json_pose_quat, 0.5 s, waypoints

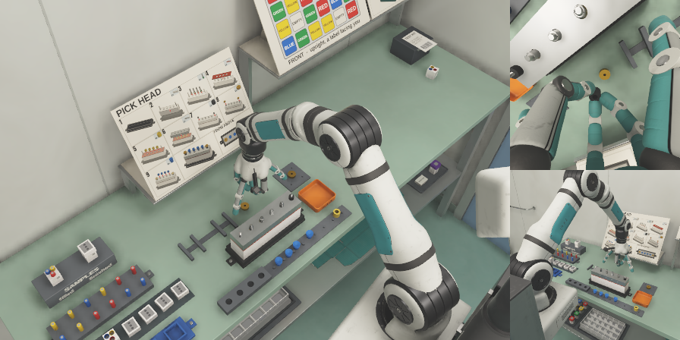R 625 -132 136, -1 1 -100, 99 -13 -1, 11, tips 0 -13 146, 93 -30 144, 8 11 146, -8 11 146, -96 -31 142. Camera -5 597 1409, 41 -48 -78, -76 -65 0
{"arm": {"position": [0.625, -0.132, 0.136], "rotation": [0.006, -0.753, -0.658, 0.000], "gripper": 0.011, "thumb": [0.000, -0.013, 0.146], "index": [0.093, -0.030, 0.144], "middle": [0.008, 0.011, 0.146], "ring": [-0.008, 0.011, 0.146], "little": [-0.096, -0.031, 0.142]}}

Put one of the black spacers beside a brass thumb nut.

{"arm": {"position": [0.648, -0.179, 0.040], "rotation": [0.001, -0.752, -0.659, 0.000], "gripper": 0.000, "thumb": [0.000, -0.004, 0.141], "index": [0.091, -0.029, 0.145], "middle": [0.003, 0.004, 0.142], "ring": [-0.003, 0.004, 0.142]}}
